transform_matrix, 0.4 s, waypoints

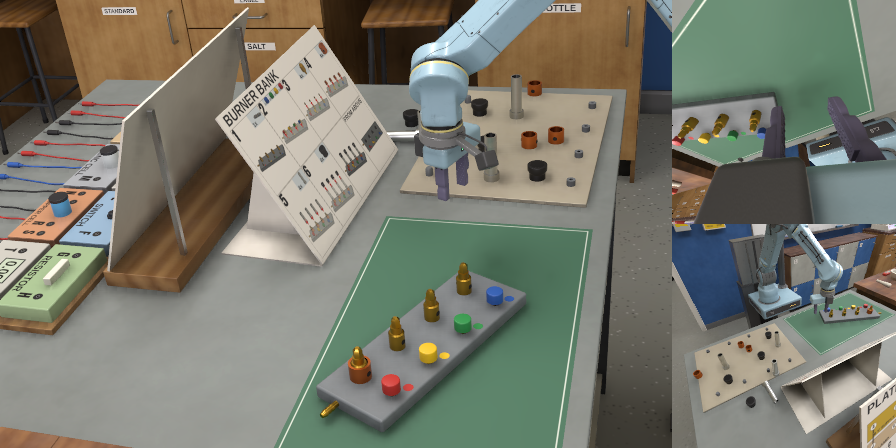R 549 87 136, 0 0 -100, -36 -93 0, 44. Base. Camera 261 1320 860, 31 -80 -52, -95 -30 -11
matrix: 0.932 -0.362 0.003 0.549 -0.362 -0.932 0.004 0.087 0.002 -0.005 -1.000 0.136; gripper: 0.044
base: 0.000 0.000 0.000

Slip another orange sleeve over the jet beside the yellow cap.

matrix: 0.944 -0.331 -0.002 0.519 -0.331 -0.944 -0.003 -0.072 -0.001 0.003 -1.000 0.138
